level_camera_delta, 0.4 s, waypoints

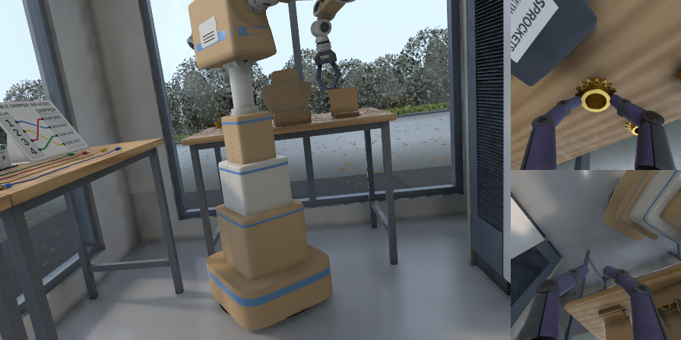R 315 9 1600, 8 99 12, -81 0 58, 21, tips 0 -19 146, 0 19 147. L -117 106 2287, 14 98 15, -74 1 68, 41, tips 0 29 146, 0 -29 146. Base. Camera 1004, -3 20 98, 99 13 0

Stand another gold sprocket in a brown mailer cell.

R499500500500500500501i500500500 L526440446500500500484t500487497i500519495 B500500500
